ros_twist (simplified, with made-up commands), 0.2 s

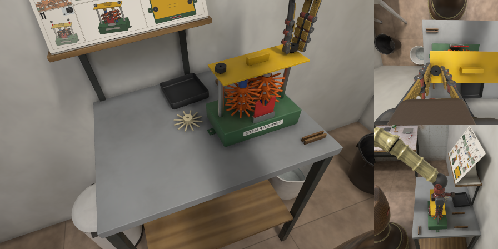R 625 -115 240, 0 0 -100, -12 99 0, 26. Base. Camera 125 263 545, 70 -9 -71, -24 -97 -11

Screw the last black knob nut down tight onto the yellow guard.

twist: {linear: {x: -0.003, y: 0.001, z: -0.002}, angular: {x: 0.00, y: 0.00, z: -0.15}}
gripper: {position: 0.018}
cmd_vel: {linear: {x: 0.000, y: 0.000}, angular: {z: 0.00}}
